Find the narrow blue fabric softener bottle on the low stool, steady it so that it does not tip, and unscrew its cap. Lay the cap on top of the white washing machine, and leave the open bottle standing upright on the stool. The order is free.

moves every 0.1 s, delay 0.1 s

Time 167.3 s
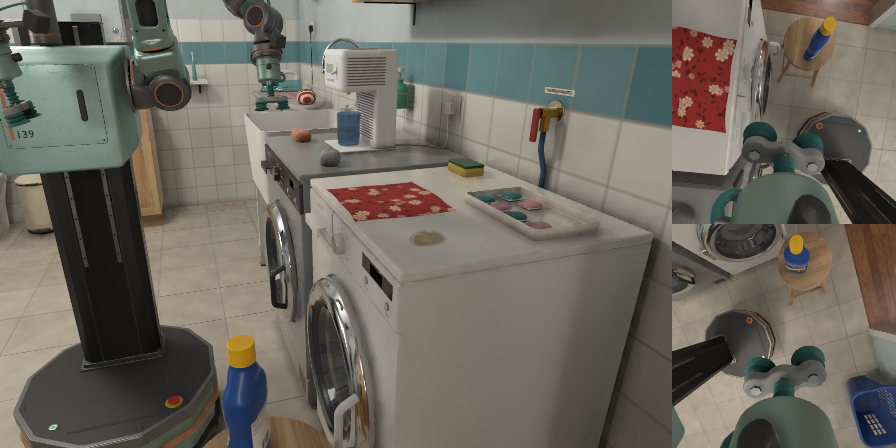C521 R386526424520598509522505403040e305457451 L465534515509595471402503482040e403441509

hold
Le499498505
Le497494514
Le496493519
R502502501499499499500 L499500496501505498500
R507506502497498497500 L498501487502514495500e496506484
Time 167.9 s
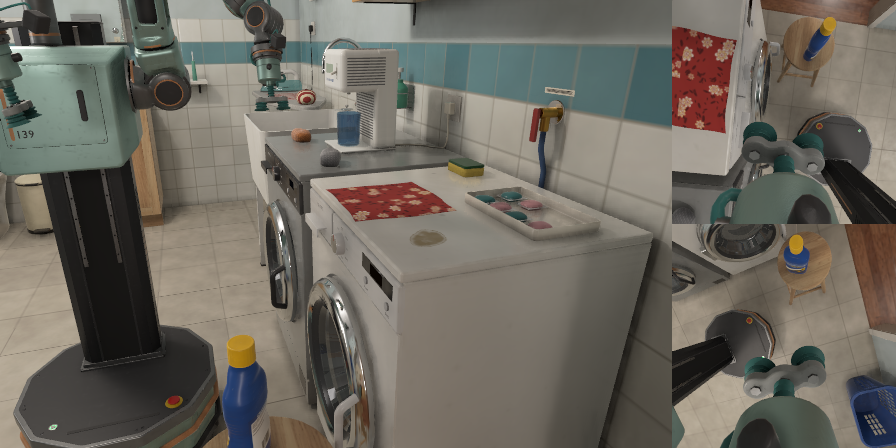C521 R386526424520598509523504403040e305457451 L465535514509595470402504483040e402439514

R513513501494496494500 L496502475503526491500e494512469
R519519501491494491500 L495503464505538487500e488514468
R522522503489493489500 L494504459507545485500e482514472
R522522504488493489500 L493504460507547484500e481512480
R522522505488492489500 L493504461507548484500e483502499
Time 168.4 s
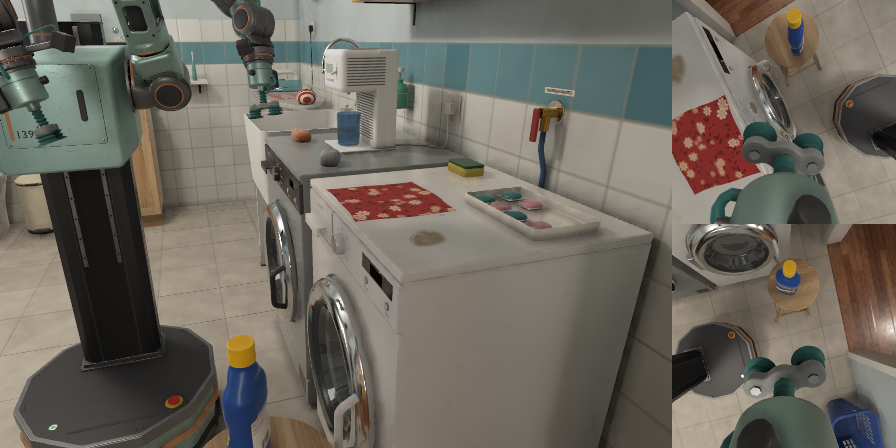C521 R395535426534594497532486406040e306460448 L463536497512596474414523546040e396444501

R521522504488493489500 L494504462507548484500e488494513
R521522504487493489500 L494503462506548484500e493493514
R521523504487493489500 L494503462506548484500e496496508
R520523503487493489500 L495504463506548484500e500498503
R520523503487494489500 L495504464506548485500e502501497
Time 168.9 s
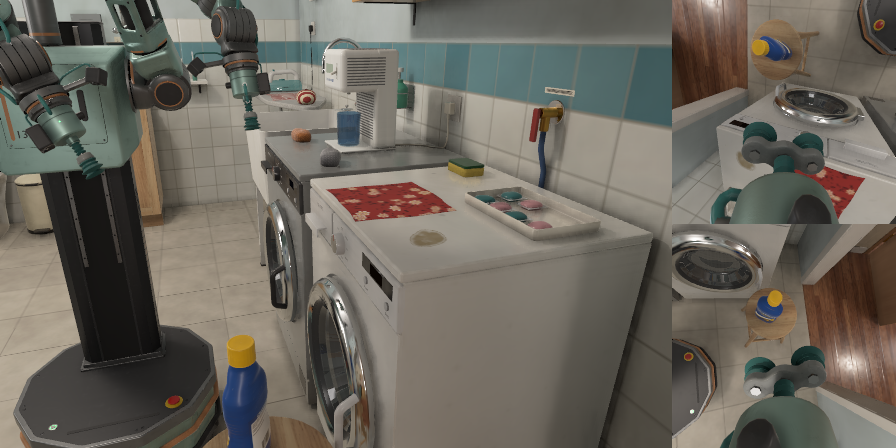C521 R407548428553583483539458418040e311465445 L460538476517595474495527596040e390444503

R519522503487494490500 L495505466506547486500
R519522503487494490500 L495505468506548486500e503505491
R518523502486495490500 L495505468506548485500e505504493
R518523503486495490500 L495505468506548485500
R517523503486495490500 L495505469506549485500e504506489
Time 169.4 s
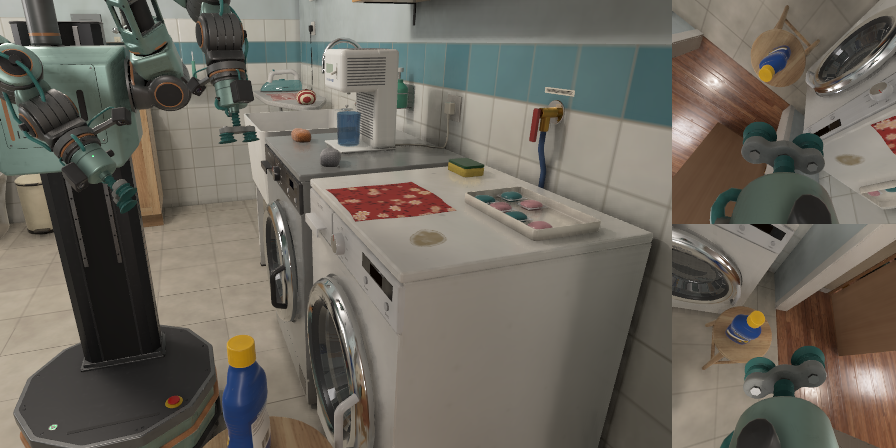C521 R418560430570565471536432436040e320474443 L457541457517594470579505562040e392446499

R517523503486495489500 L495505470507549484500e506505491
R517523502486496490500 L496505472507547484500e508503494
R516523503486496490500e516535492 L495506473506547484500e508504493
R516523503485496490500e513541489 L496506474506548484500e507505492
R515523502485497490500e514542493 L496505474507548483500e508505493
